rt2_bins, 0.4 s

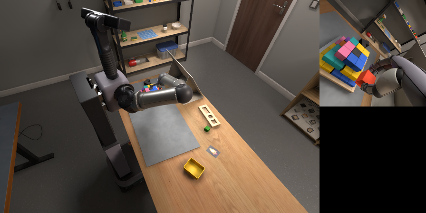R 365 25 982, 1 -1 -100, 37 93 0, 24, tips 12 20 104, 20 56 106, 6 57 105, -9 36 46. Base. Camera -98 -737 1820, 34 56 -76, 85 -53 -1

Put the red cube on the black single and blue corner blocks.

0 106 187 130 127 127 154 224 128 128 128 128 128 128 128 128 128 128 128 128 128 128 128
